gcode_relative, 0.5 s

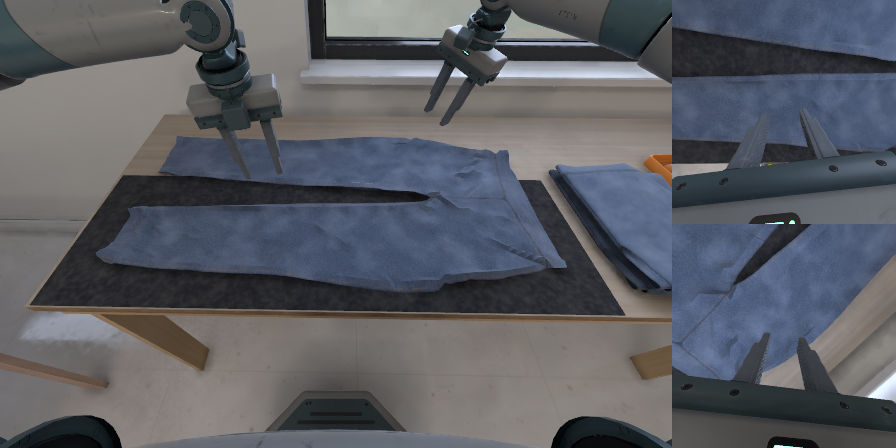R 770 -249 179, 15 15 -98, 78 59 21, 44. L 553 143 190, 7 -6 -100, 16 -98 7, 50. Base. Head 0 52. Camera 132 0 550, 62 0 -79, 0 -100 0

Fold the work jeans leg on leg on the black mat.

T1 G91 G1 X-48.0 Y-57.2 Z13.6 A-1.3 B3.3 C-18.3 S43.7
T2 G91 G1 X-25.2 Y63.5 Z-12.7 A-3.9 B-3.0 C13.6 S49.6
